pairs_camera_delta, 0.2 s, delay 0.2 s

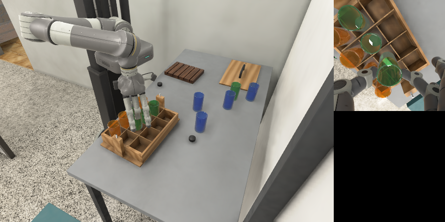R -132 0 885, 2 80 61, 34 56 -75, 43, tips 0 -35 175, 30 95 176, 0 32 177, -30 102 174. Base. Camera 741, 0 -75 -66

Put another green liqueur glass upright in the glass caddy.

position x=-1 y=+21 z=+20 grip=-15 thumb thumb_x=+0 thumb_y=+22 thumb_z=-7 index index_x=+0 index_y=+0 index_z=+0 middle middle_x=+0 middle_y=-34 middle_z=-12 ring ring_x=+0 ring_y=+6 ring_z=-4 | base forward=+0 left=+0 turn_left=+0.0
